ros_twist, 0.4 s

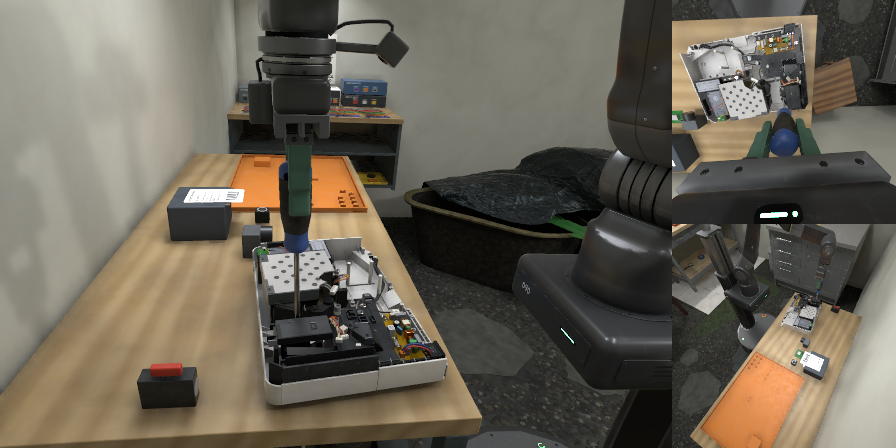R 577 123 230, -1 -1 -100, -11 99 0, 33. Camera 566 523 379, -7 -91 -41, -100 6 5

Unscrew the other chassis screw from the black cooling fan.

twist: {linear: {x: -0.001, y: -0.001, z: 0.011}, angular: {x: 0.00, y: -0.01, z: -1.24}}
gripper: {position: 0.000}
